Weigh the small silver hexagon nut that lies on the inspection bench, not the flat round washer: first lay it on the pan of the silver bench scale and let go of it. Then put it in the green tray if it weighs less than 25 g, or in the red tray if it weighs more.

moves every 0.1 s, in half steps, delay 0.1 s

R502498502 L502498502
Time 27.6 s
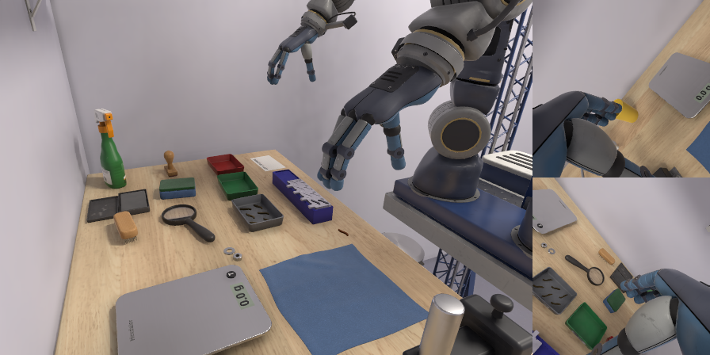C525 R515527457500600500407500462081t513490603i518589604m503590605r489590602e610461440 L527535341500600500592500538081t513510603i518411604m503411605r489410602e625462374

Rm500499500
Ri498500500m500484499r500491501 L502498500
R504498500i496500500m500463488r500464495
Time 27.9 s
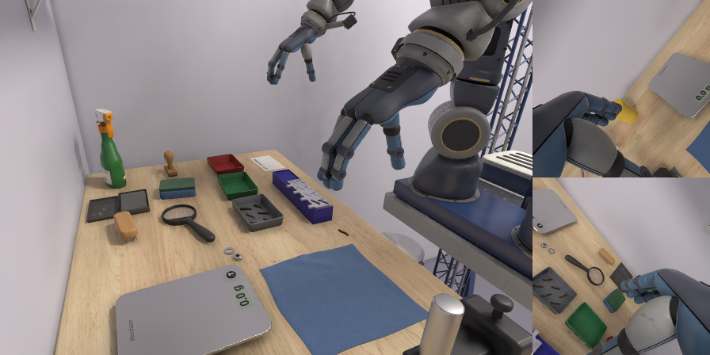C525 R515527457500600500407500462081t513490603i518589604m503588605r489590602e610461440 L527535341500600500593500538081t513510603i518411604m503411605r489410602e625462374

Ri496500500m501454468r502447472
Ri497500500m502466463r502458456
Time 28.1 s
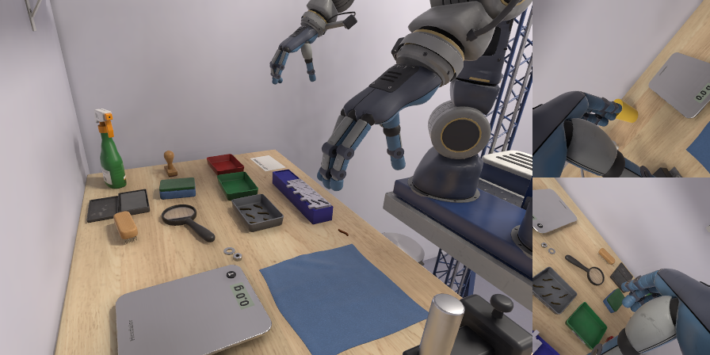C525 R515527457500600500407500462072t513490603i515589604m503561598r489564601e610461440 L527535341500600500592500538081t513510603i518411604m503411605r489410602e624462374

Rr502482465
Rr501497483
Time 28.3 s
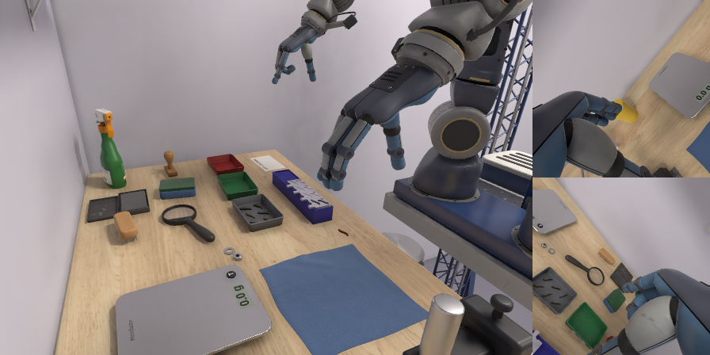C525 R515527457500600500407500462061t513490603i513589604m505538571r491534568e611461440 L527535341500600500592500538081t513510603i518411604m503411605r489410602e624462374

Rm500499494r500499494
Rt500501500i500499500m500500496r500500495
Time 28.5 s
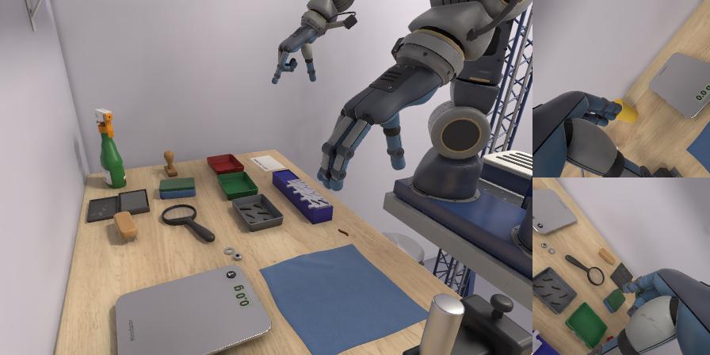C525 R515527457500600500407500462060t513489603i513589604m505536566r492533560e611461440 L527535341500600500592500538081t513510603i518411604m503411605r489410602e624462374

R499504494500502500500t500508501i500491500
R494512483500506500500t500512496i500486493
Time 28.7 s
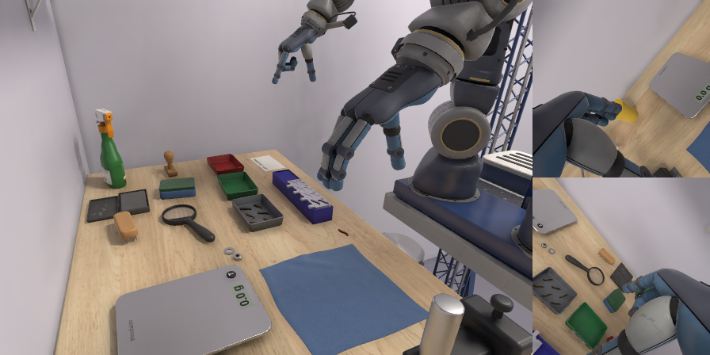C525 R515527457500600500407500462059t513491603i513587604m505537563r491533556e611461440 L527535341500600500592500538081t513510603i518411604m503411605r489410602e624462374

R486524467500508500500t500514490i500485487
R479536452500510502500t500512487i500489488
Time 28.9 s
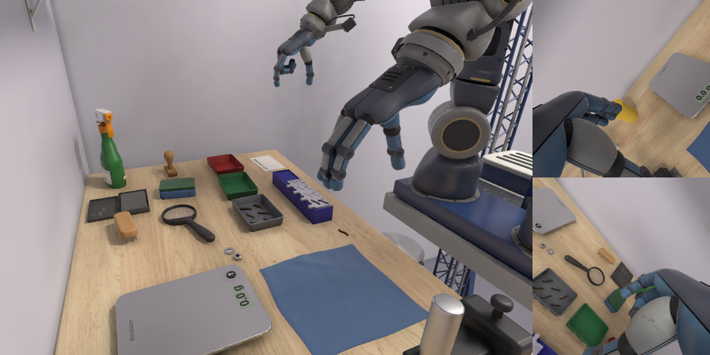C525 R513530453500600500406500465039t513503600i513573598m505537563r491534556e610461439 L527535341500600500592500538081t513510603i518411604m503411605r489410602e624462374

R473546439500514502500t500511490i500490494
R468552429500514500500t501511495i501490498
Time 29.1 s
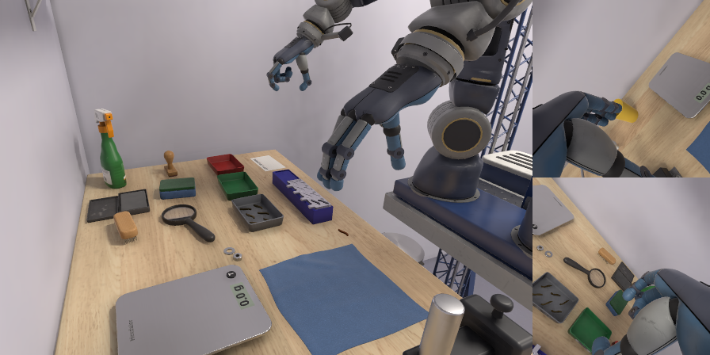C525 R511534449500600500405500469032t513508594i513568592m505537563r491534555e609461439 L527535341500600500592500538081t513510603i518411604m503411605r489410602e624462374

R468556425500514500500t501510498i501495500
R468558425500514500500t500504500i500496500
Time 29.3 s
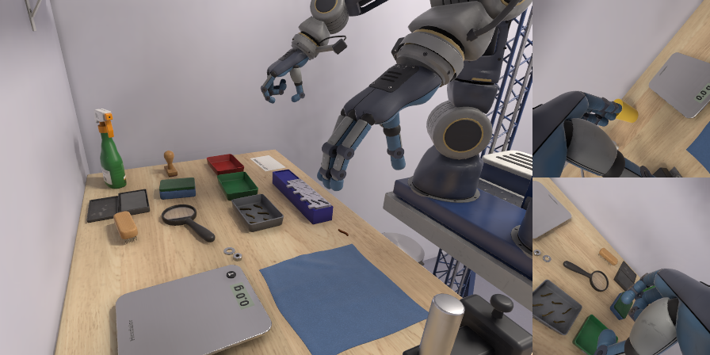C525 R507540440500600500403500474022t514515591i514562591m505537563r491534555e606461439 L527535341500600500592500538081t513510603i518411604m503411605r489410602e624462374

R468554429500514500500t500501500
R471550433500514502500
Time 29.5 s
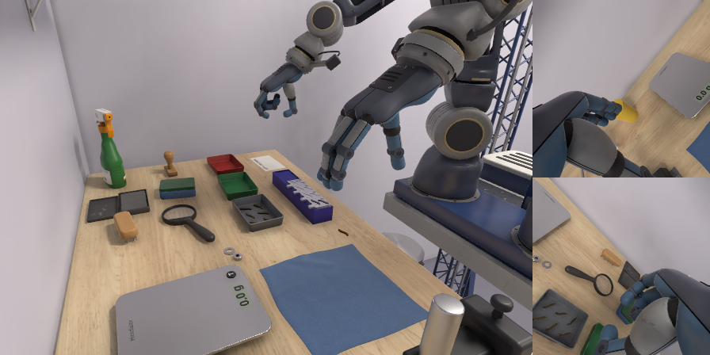C525 R503546432501600500402501479018t514518591i514560592m505537563r491534555e601461440 L527535341500600500592500538081t513510603i518411604m503411605r489410602e624462374

R473548435498514502500t500502500
R473546437498512500500t500501499i500498499m500500499
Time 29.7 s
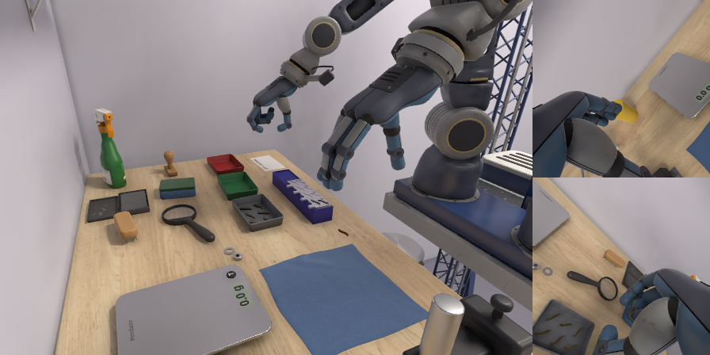C525 R499553423500600500401500485018t514518591i514559592m505537563r491534555e592463439 L527535341500600500592500538081t513510603i518411604m503411605r489410602e625462374

R471544439500512500500t500499500i500500499m500500499
R471548437500512502500t500501500i500501500m501500500
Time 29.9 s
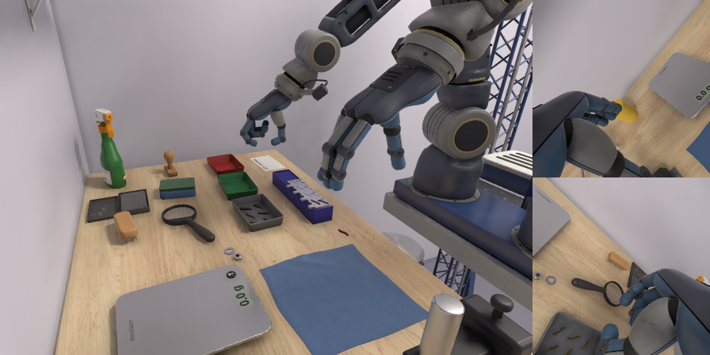C525 R497557418501600500401501488016t514519590i514559591m505537562r491534555e589463438 L527535341500600500592500538081t513510603i518411604m503411605r489410602e625462374

R471554433498514502500m500500501
R471560433500514500500
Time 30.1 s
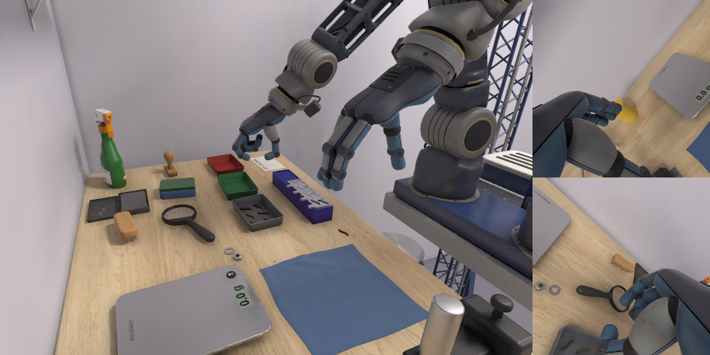C525 R493563411500600500400500493017t514518591i514559591m506537562r491534555e583465432 L527535341500600500592500538081t513510603i518411604m503411605r489410602e625462374

R471564433500514500500
R473572437500514502500
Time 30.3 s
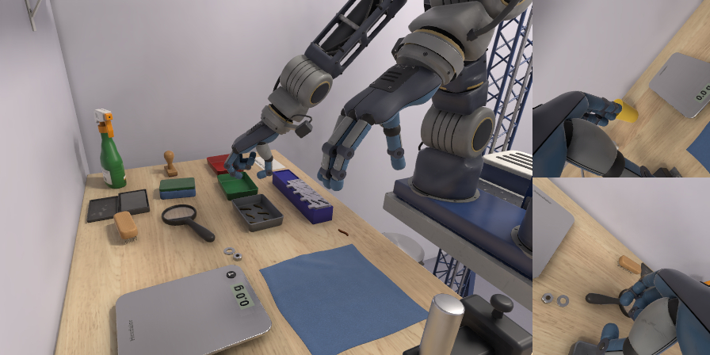C525 R490570403501600500400501498016t514519591i514560591m505537563r491534555e577469422 L527535341500600500592500538081t513510603i518411604m503411605r489410602e625462374

R474578443500512502500
R479578456500508502500
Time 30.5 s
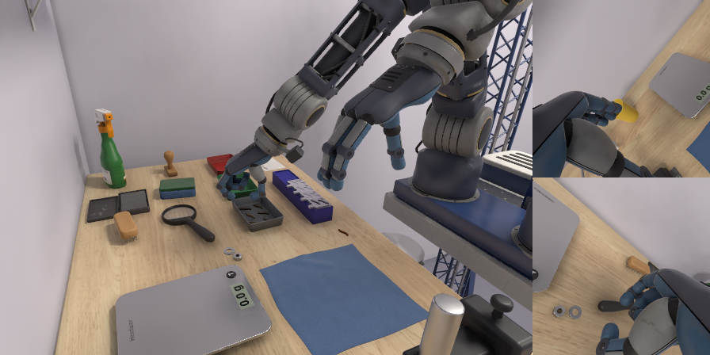C525 R487579396500600500400500503016t514519591i514560591m505537563r491534555e572474410 L527535341500600500592500538081t513510603i518411604m503411605r489410602e625462374

R487574473
R494560485498502500500
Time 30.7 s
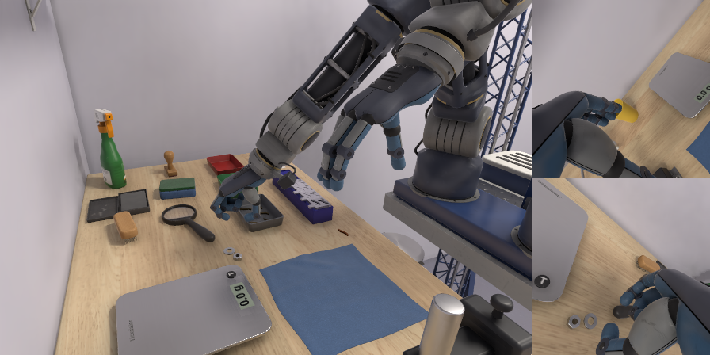C525 R484587392500600500400500506016t514520591i514560591m505537563r491534555e568481400 L527535341500600500592500538081t513510603i518411604m503411605r489410602e625462374

R499542494
R502524500
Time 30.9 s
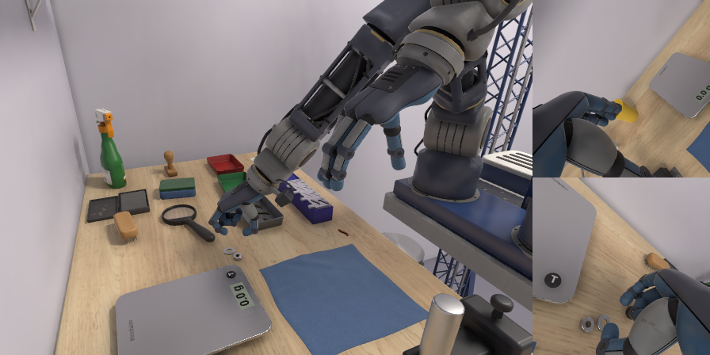C525 R484594391500600500400500506016t514520591i514560591m505537563r491534555e565487393 L527535341500600500592500538081t513510603i518411604m503411605r489410602e625462374

hold
R502500502
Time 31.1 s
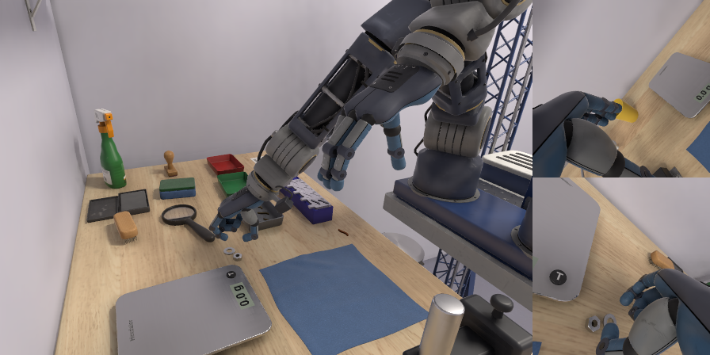C525 R484596391500600500400500506016t514520591i514560591m505537563r491534555e564488392 L527535341500600500592500538081t513510603i518411604m503411605r489410602e625462374

L502498502
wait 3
R504496502
hold
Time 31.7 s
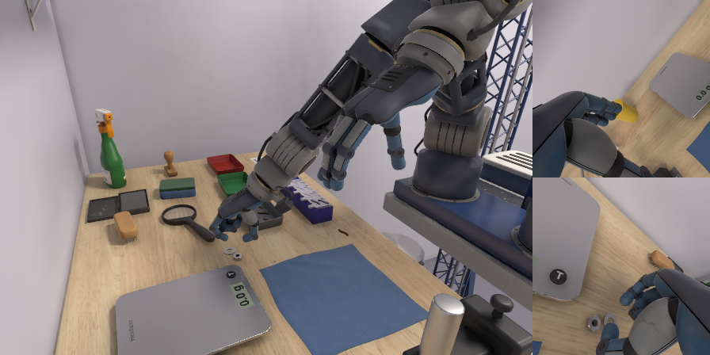C525 R484596391500600500400500506016t514520591i514560591m505537563r491534555e565488392 L527535341500600500592500538081t513510603i518411604m503411605r489410602e625462374

hold
R500500502
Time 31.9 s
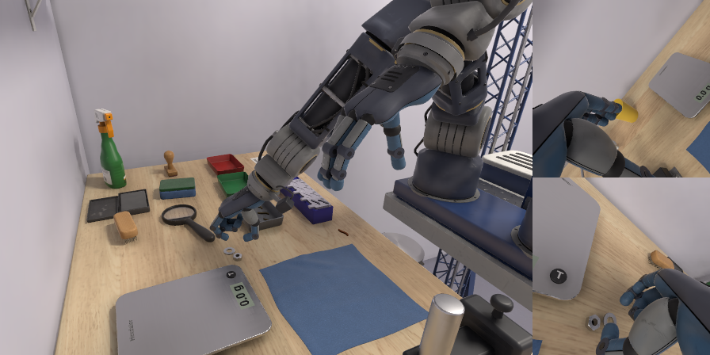C525 R484596391500600500400500506016t514520591i514560591m505537563r491534555e565488392 L527535341500600500592500538081t513510603i518411604m503411605r489410602e625462374

R500512502
R502526502
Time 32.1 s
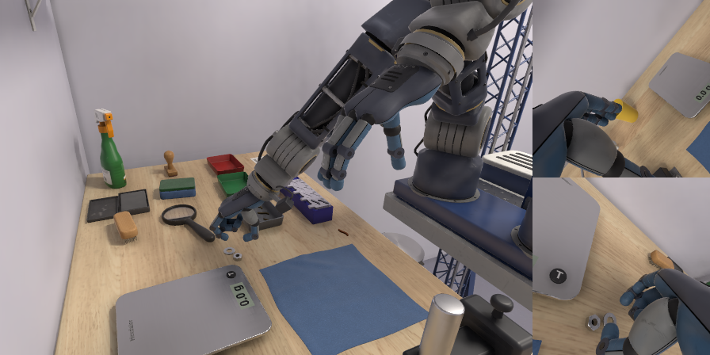C525 R484597391500600500400500506016t514520591i514560591m505537563r491534555e564489392 L527535341500600500592500538081t513510603i518411604m503411605r489410602e625462374

R502538502
R502544502t501505500i501495500
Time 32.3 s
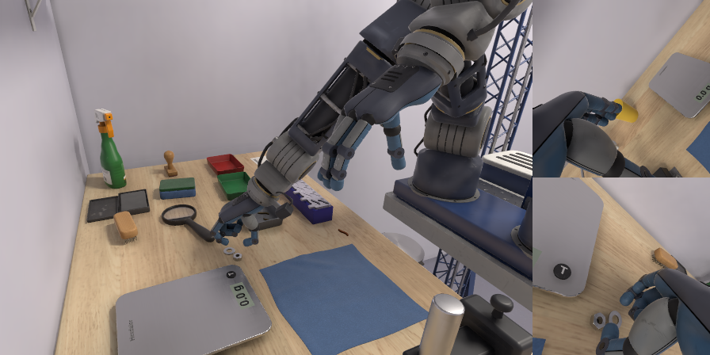C525 R484601391500600500400500506016t514520591i514560591m505537563r491534555e563492389 L527535341500600500592500538081t513510603i518411604m503411605r489410602e625462374

R502536500
R502524500i501495500
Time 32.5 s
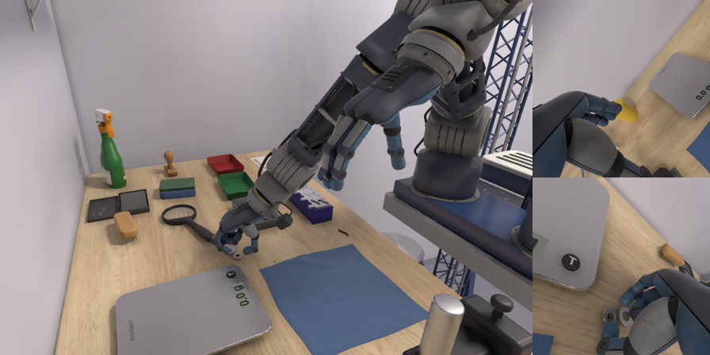C525 R484606391500600500400500506011t514523591i515556591m505537563r491534555e561496386 L527535341500600500592500538081t513510603i518411604m503411605r489410602e625462374

R502510502i500495500
R502502502t500501500i500495500
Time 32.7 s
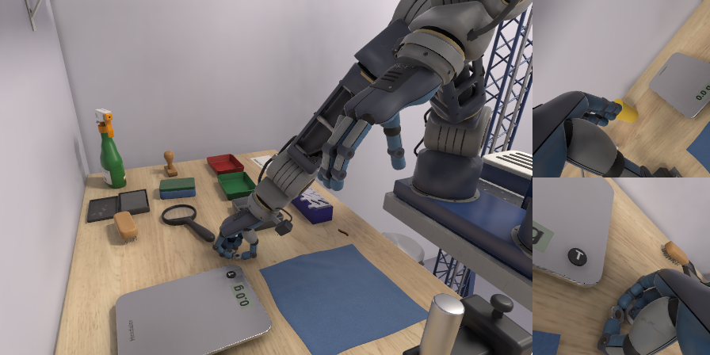C525 R484607391500600500400500506009t515524591i515555591m505537563r491534555e561497385 L527535341500600500592500538081t513510603i518411604m503411605r489410602e625462374

Rt500502500i500495500
Rt500503500i501495500
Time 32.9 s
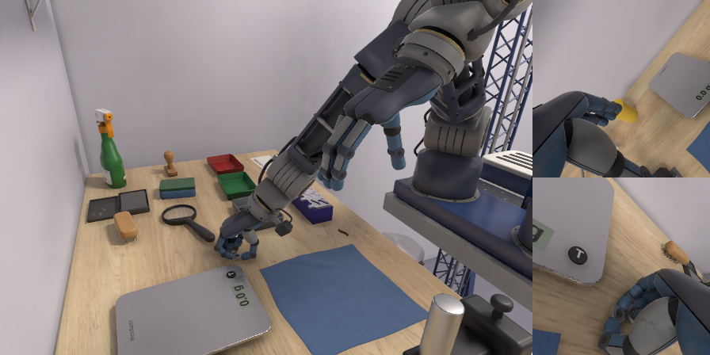C525 R484607391500600500400500506007t515525591i515552592m505537563r491534555e561497385 L527535341500600500592500538081t513510603i518411604m503411605r489410602e625462374

Rt500500499i500499499m500500499
Rt500502498i500497498m500500498r500500498
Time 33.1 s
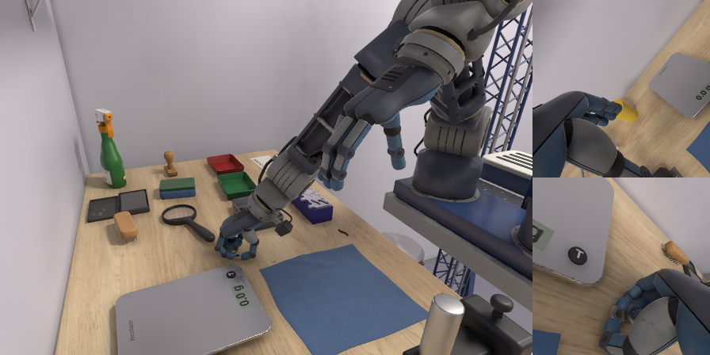C525 R484607391500600500400500506006t514525591i515551592m505537563r491534555e561497385 L527535341500600500592500538081t513510603i518411604m503411605r489410602e625462374

Rt501505497i501495497m500500497
Rm500500497r500500497
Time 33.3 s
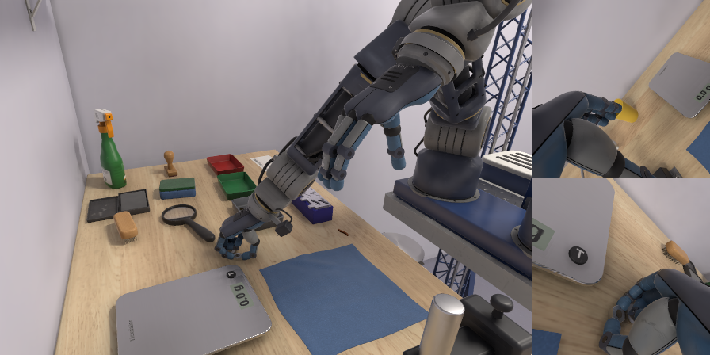C525 R484607391500600500400500506006t514525590i515550591m505537561r491534554e561497385 L527535341500600500592500538081t513510603i518411604m503411605r489410602e625462374

Rt501506498i501494498m500500497
Rm500500497r500500498
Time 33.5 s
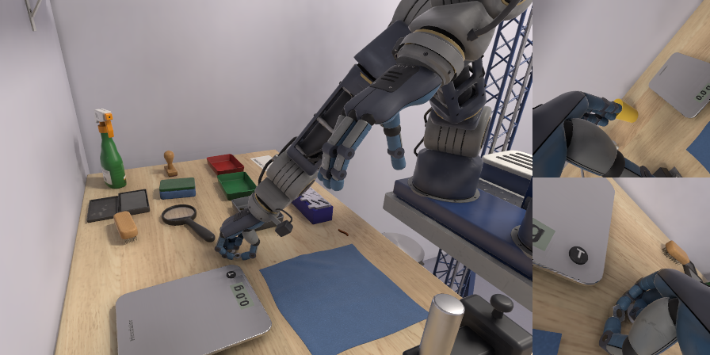C525 R484607391500600500400500506005t515525590i515550591m505537559r491534552e561497385 L527535341500600500592500538081t513510603i518411604m503411605r489410602e625462374

Rr500500498
R502492500i501494497m500500497r500500498
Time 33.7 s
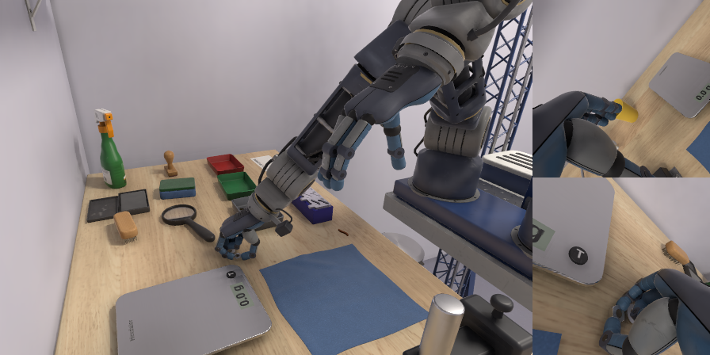C525 R484607391500600500400500506005t515525590i515550592m505537557r491534551e561497385 L527535341500600500592500538081t513510603i518411604m503411605r489410602e625462374

R502486500
R502480502m500500498r500501498
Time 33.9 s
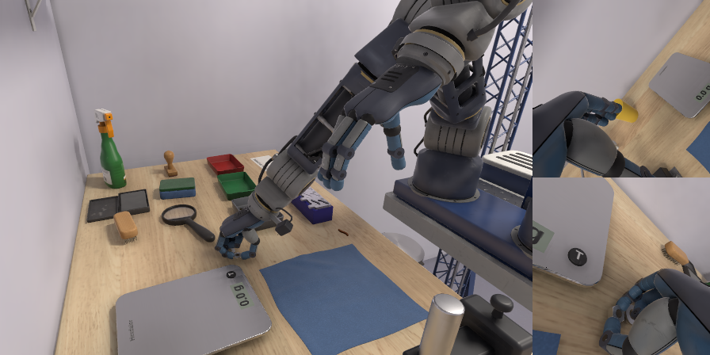C525 R484606391500600500400500506005t515525590i515550592m505537556r492534550e561497385 L527535341500600500592500538081t513510603i518411604m503411605r489410602e625462374

R500476502m500500498r500501498
R500470502
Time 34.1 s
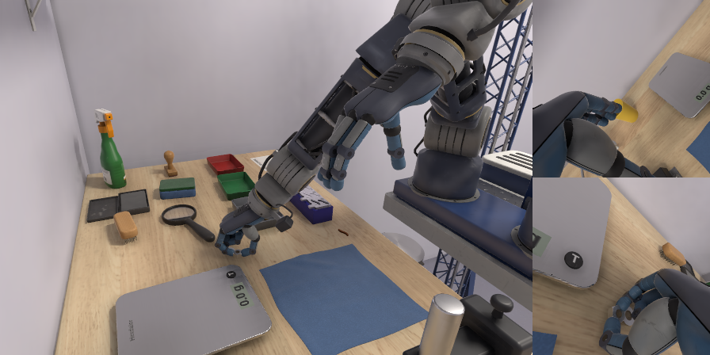C525 R484604391500600500400500506005t515525590i515550592m505537555r491534549e562495387 L527535341500600500592500538081t513510603i518411604m503411605r489410602e625462374

R502468500
R502470502m500501499r500501499
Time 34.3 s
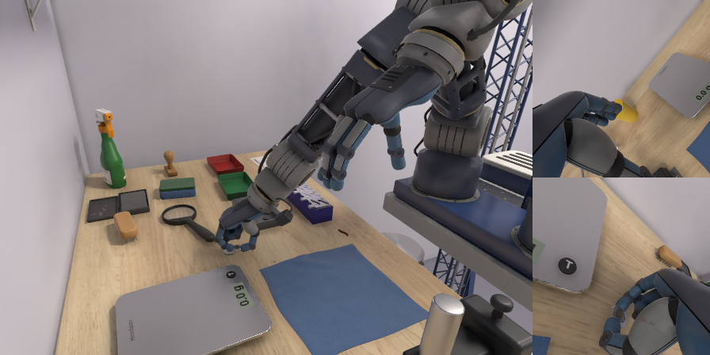C525 R484600391500600500400500506005t515525590i515550592m505537554r491535548e563492389 L527535341500600500592500538081t513510603i518411604m503411605r489410602e625462374

R502476502
R502486502
